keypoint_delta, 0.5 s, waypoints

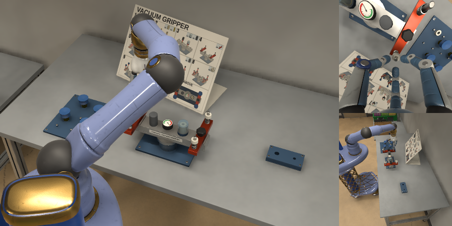R -74 967 1153, 0 100 0, -91 0 41, 27, tips 0 -21 147, 19 11 146, -18 11 147. Base. Camera 1145, 1 68 73, 100 -1 0

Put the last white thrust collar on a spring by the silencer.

R442487477492500496508500506t500500500i500500500m499501500 B500500500
